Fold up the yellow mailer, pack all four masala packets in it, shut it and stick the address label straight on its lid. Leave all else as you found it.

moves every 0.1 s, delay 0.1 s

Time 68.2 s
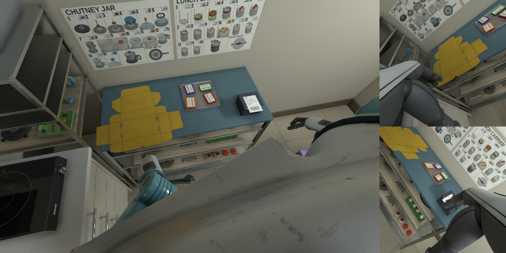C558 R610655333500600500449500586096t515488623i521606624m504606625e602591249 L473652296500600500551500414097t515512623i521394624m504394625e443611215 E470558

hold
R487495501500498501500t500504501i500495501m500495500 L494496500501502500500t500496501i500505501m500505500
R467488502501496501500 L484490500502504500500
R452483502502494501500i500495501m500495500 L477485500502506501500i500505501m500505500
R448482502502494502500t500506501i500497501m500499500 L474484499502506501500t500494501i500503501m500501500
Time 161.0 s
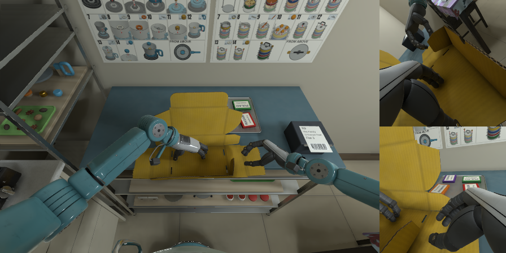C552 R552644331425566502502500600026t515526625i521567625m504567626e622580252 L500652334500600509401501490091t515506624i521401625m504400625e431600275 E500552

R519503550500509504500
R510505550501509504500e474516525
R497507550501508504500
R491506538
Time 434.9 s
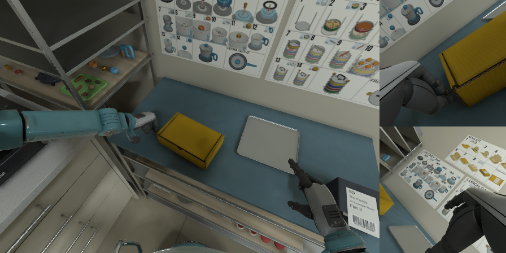C552 R569618295494570571493429570072t516488623i516606624m506543575e633561232 L466647358521598502454512412000t513452622i522453625m505451625e402563293 E500552

Lt507470482i497523487m500512493
hold
hold
Lt507472482
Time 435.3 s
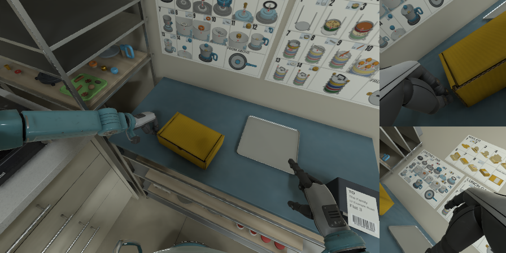C552 R569618295494570571493429570072t516488623i516606624m506543575e633561232 L466647358521598502454512412000t513451621i521454624m504450625e402563293 E500552

Lt507473483i497520488
hold
Lt507472483
Li497520488
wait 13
R510504486502504500500t499507502i499492502 L505500497
R520508471505508500500t499513502i499486502 L510500493500499500500
R524509465506510500500t500515501i500484501 L510500488500496500500
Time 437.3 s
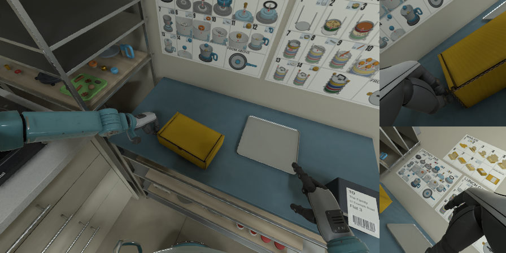C552 R572619291496569572496428569067t515491624i515602625m506543575e634561231 L467647357521598502454512412000t513451621i521454624m505450625e402563293 E500552

R523508466506511500500t500511500i500488500 L509500485500494500500
R523509466506511499500t500508499i500490499 L510500482500491500500
R523509467506511499500t500510500i500488500 L511500479500489500500
R524509467506511499500t500512500i500488500 L512500478500489500500e499519486
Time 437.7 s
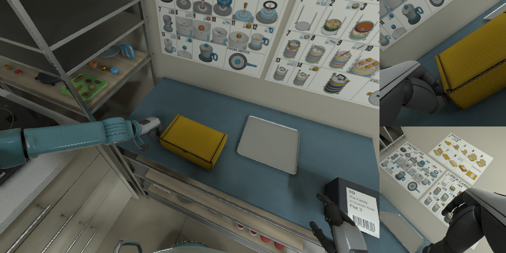C552 R582622277508562578505422562044t515505624i515585625m506543575e632564225 L471647350520598504463512408000t513451621i521454624m505450625e400571287 E500552

R525509468506511499500t500512500i500488500 L511500478501489500500e501516488
R526510472505511499500t500510500i500488500 L512500479501489500500
R527512477505511499500t500509500i500490500 L512500479500489500500
R529514484506512498500t500509500i500496500e491511483 L511500481500490500500
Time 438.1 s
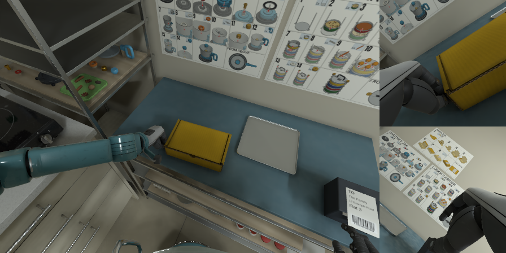C552 R593626265520556581514417554023t515519625i515570625m506543574e630568220 L476647341519598508479513403000t513451621i521454624m505450625e400579282 E500552

R531514490506512498500t500502499i500497499e490509479 L508498485500493500500
R531514492505511498500t501514497i502484496m500500498e490507479 L497486494500500500500
R529514494504510498500t500503500i500498500m500501500e490507482 L487474503500508500500
R524512497t501510498i501493498m500500499e493504486 L486472509502513501500
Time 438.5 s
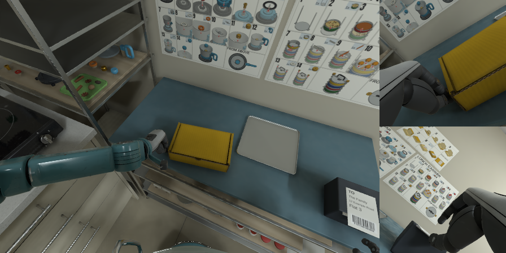C552 R607632260535548581519412544007t515529623i516559624m506543573e626572212 L477643337519598510484513402000t513451621i521454624m505450625e400582279 E500552

R519509501t502521493i503484493m500500497e497500491 L491477511504515501500
R511505502t500498501i499505501m500500501 L494480512505515501500
L494480513506515501500
Rm500500502 L494481513506515501500
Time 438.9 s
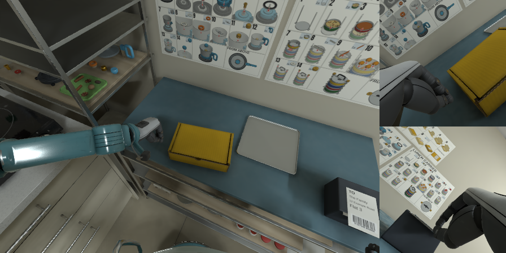C552 R614635260538547580520412542000t516537622i517556623m506543573e624572208 L473633341519597512464518409000t513451621i521454624m505450625e393572281 E500552

L494481513506515501500
L494481513506515500500
L494482512506514500500
L497489507504509500500
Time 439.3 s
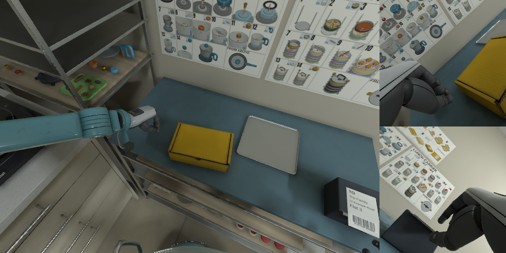C552 R614635260538547580520412542011t515528624i515565625m506543574e624572208 L470625347522596516444526421000t513451621i521454624m505450625e389562282 E500552

L499496503
L500500500
hold
hold
hold
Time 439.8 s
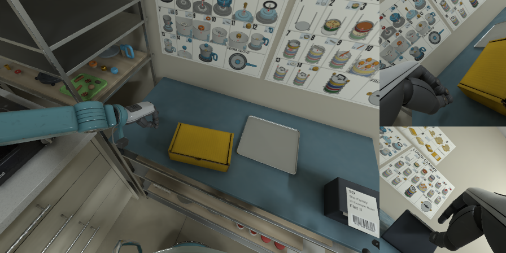C552 R614635260538547580520412542011t515528625i515565625m506543574e624572208 L470623348522596517440528425000t513451621i521454624m505450625e388558284 E500552

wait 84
R500500501
R502501510500501500500e499501499
R505502519e498502499
R506503520e499502501
R506502516
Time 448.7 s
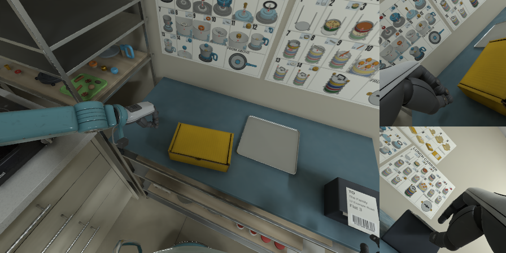C552 R615635264538547580520412542011t515528625i515565625m506543574e624572208 L470623348522596517440528425000t513451621i521454624m505450625e388558284 E500552

R506502514
R506501512
R504500508
hold
